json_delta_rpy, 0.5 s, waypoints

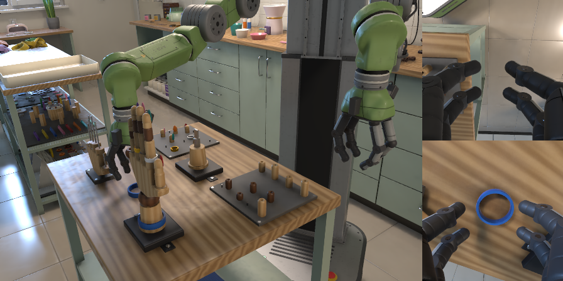R 612 -307 830, 0 0 -100, 1 100 0, 62, tips 18 -39 147, 18 39 147, -18 39 147, -18 -39 147. L 505 193 917, 0 -1 -100, 50 87 -1, 27, tips 19 22 147, 18 -22 147, -18 -22 147, -18 22 147. Base. Camera 1244 228 1269, -82 -41 -40, -43 90 -5

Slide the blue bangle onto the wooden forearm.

{"right": {"position": {"x": -0.4, "y": 1.9, "z": -16.0}, "rotation": {"roll": 0.0, "pitch": 0.1, "yaw": -0.5}, "thumb": {"thumb_x": 0.0, "thumb_y": -0.7, "thumb_z": 0.3}, "index": {"index_x": 0.0, "index_y": 0.3, "index_z": 0.0}, "middle": {"middle_x": 0.0, "middle_y": 0.3, "middle_z": 0.0}, "ring": {"ring_x": 0.0, "ring_y": -0.3, "ring_z": 0.0}}, "left": {"position": {"x": -0.1, "y": 0.0, "z": 0.3}, "thumb": {"thumb_x": 0.0, "thumb_y": -0.3, "thumb_z": -0.1}, "index": {"index_x": 0.0, "index_y": -0.3, "index_z": 0.1}, "middle": {"middle_x": 0.0, "middle_y": -0.3, "middle_z": -0.4}, "ring": {"ring_x": 0.0, "ring_y": -0.4, "ring_z": 0.0}}, "base": {"forward": -0.2, "left": 0.2, "turn_left": 0.0}}
